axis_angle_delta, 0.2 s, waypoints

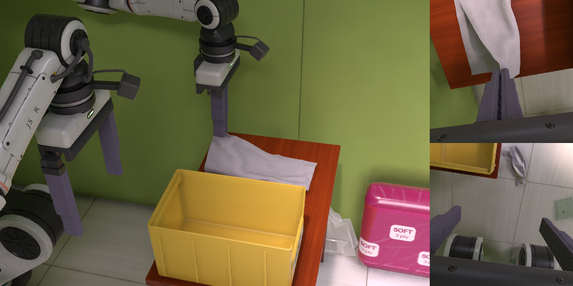R 371 32 553, 0 0 -100, 0 -100 0, 128. L 469 372 456, -2 -1 -100, -4 -100 1, 2. Camera 752 -518 1107, -26 76 -59, 96 28 -6

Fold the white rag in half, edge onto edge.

right position: 0.0 0.0 0.0
left position: -0.6 -0.4 -0.7; rotation: 0.35 -0.94 0.04 1.3; gripper: 0.0
